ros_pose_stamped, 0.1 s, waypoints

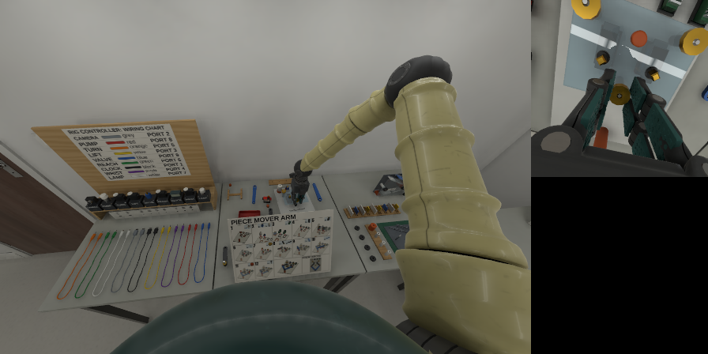R 725 -237 70, 0 0 -100, 10 -100 0, 22. Base. Head -5 45. Camera 131 -8 856, 70 -6 -71, -9 -100 0
pose: {position: {x: 0.7247, y: -0.2369, z: 0.0699}, orientation: {x: 0.999, y: 0.049, z: 0.001, w: 0.000}}
gripper: {position: 0.0218}
base: {forward: 0.0000, left: 0.0000, turn_left: 0.000}
head: {pan: -0.089, tilt: 0.785}

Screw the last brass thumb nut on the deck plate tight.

pose: {position: {x: 0.7256, y: -0.2366, z: 0.0706}, orientation: {x: 0.962, y: -0.273, z: 0.001, w: 0.000}}
gripper: {position: 0.0160}
head: {pan: -0.089, tilt: 0.779}
